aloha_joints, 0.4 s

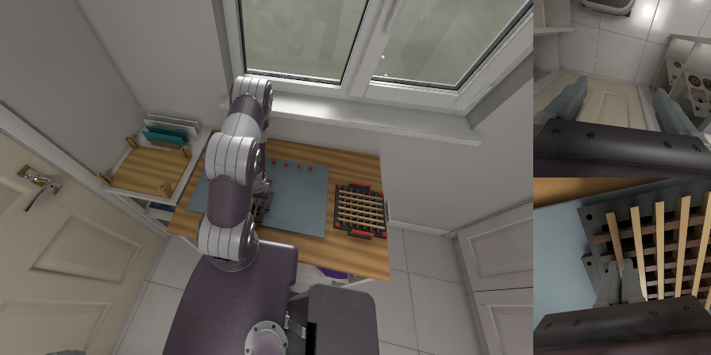R joints 91 42 30 118 -1 -11 2, 57 -444 47, 0 0 -100, 100 -3 0, 8. L joints -5 11 36 106 0 28 5, 383 157 204, 0 0 -100, 0 100 0, 94. Torso joints 788. Base. Head -80 58. Camera -47 -69 849, 9 -52 -85, -98 -18 0
[-0.094, 0.183, 0.626, 1.851, 0.001, 0.483, 0.093, 1.00, 1.585, 0.740, 0.523, 2.060, -0.015, -0.184, 0.028, 0.08, 0.788, 0.000, 0.000, 0.000, -1.394, 1.010]

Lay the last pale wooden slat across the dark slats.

[-0.095, 0.183, 0.625, 1.851, 0.000, 0.483, 0.095, 1.00, 1.587, 0.739, 0.522, 2.060, -0.026, -0.179, 0.039, 0.24, 0.788, 0.000, 0.000, 0.000, -1.394, 1.010]
